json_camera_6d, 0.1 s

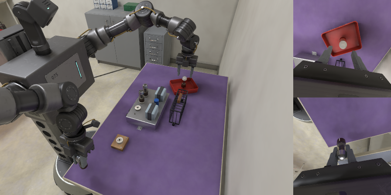R -249 242 647, -7 87 49, 92 25 -32, 25. L 224 -136 1015, 3 74 67, 93 22 -29, 61. Camera 700, -3 -74 -67
{"right": {"position": [-0.249, 0.242, 0.647], "rotation": [0.397, -0.430, 0.811, 0.916, 0.249, -0.316], "gripper": 0.025}, "left": {"position": [0.224, -0.136, 1.015], "rotation": [0.365, -0.633, 0.683, 0.930, 0.224, -0.290], "gripper": 0.061}}

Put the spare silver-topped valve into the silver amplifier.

{"right": {"position": [-0.240, 0.204, 0.635], "rotation": [0.257, -0.459, 0.850, 0.966, 0.152, -0.210], "gripper": 0.000}, "left": {"position": [0.213, -0.125, 0.976], "rotation": [0.365, -0.633, 0.683, 0.930, 0.225, -0.289], "gripper": 0.045}}
